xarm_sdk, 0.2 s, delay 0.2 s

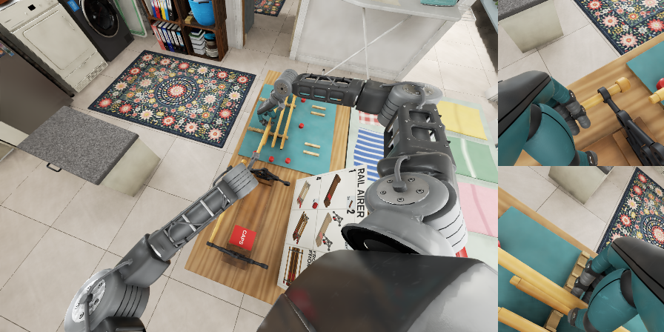R 476 -496 952, -30 -12 -94, 87 36 -33, 9, tips 15 35 123, 23 60 125, 6 59 124, -10 43 56. L 356 -203 972, -30 -39 -87, -88 -24 41, 28, tips 15 -26 124, 24 -68 125, 6 -68 125, -10 -40 66. Base. Camera 200 -45 1588, 28 -31 -91, -74 -67 0
right.set_servo_cartesian([475.8, -496.1, 952.2, -160.9, -0.2, 112.4])
right.set_gripper_position(81)
right.move_thumb(15.3, 35.3, 123.3)
right.move_index(22.7, 59.6, 125.3)
right.move_middle(5.7, 59.3, 124.4)
right.move_ring(-10.1, 43.2, 56.0)
left.set_servo_cartesian([355.7, -203.5, 972.0, 155.0, -16.0, -67.6])
left.set_gripper_position(244)
left.move_thumb(15.3, -25.5, 123.9)
left.move_index(23.6, -67.8, 125.0)
left.move_middle(6.0, -68.3, 125.1)
left.move_ring(-10.0, -40.4, 65.8)
base.move(0.0, 0.0, 0.0)

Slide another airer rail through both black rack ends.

right.set_servo_cartesian([465.8, -470.1, 938.7, -161.1, -2.1, 113.4])
right.set_gripper_position(0)
right.move_thumb(17.3, 56.3, 115.3)
right.move_index(21.0, 46.9, 120.8)
right.move_middle(5.3, 48.3, 119.4)
right.move_ring(-10.1, 42.4, 55.7)
left.set_servo_cartesian([355.8, -203.5, 972.1, 155.0, -16.0, -67.6])
left.move_thumb(15.4, -25.4, 123.9)
left.move_index(23.5, -67.6, 125.0)
left.move_middle(6.0, -68.7, 125.0)
left.move_ring(-10.0, -40.4, 65.9)
base.move(0.0, -0.1, 0.0)
